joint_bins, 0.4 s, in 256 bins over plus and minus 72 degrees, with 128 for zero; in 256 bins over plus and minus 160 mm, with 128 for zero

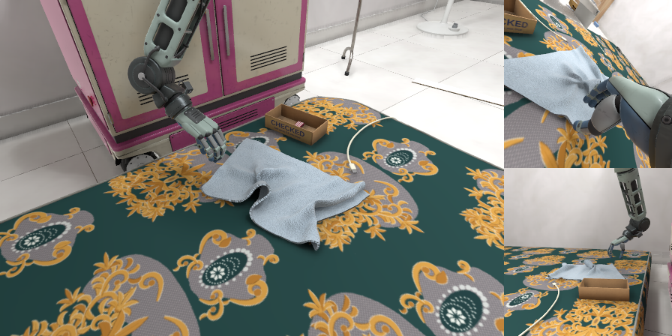R joints 123 98 -35 73 -65 -71 29, -197 -529 72, 5 -11 -99, 40 -91 12, 35, tips 13 15 105, 17 63 105, 3 63 105, -10 64 102, -23 65 92. Camera -454 -1074 507, 43 64 -64, 81 -59 -3

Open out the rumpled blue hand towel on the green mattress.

130 138 130 114 130 134 130 111 128 128 128 128 128 128 128 128 128 128 128 128 128 128 128
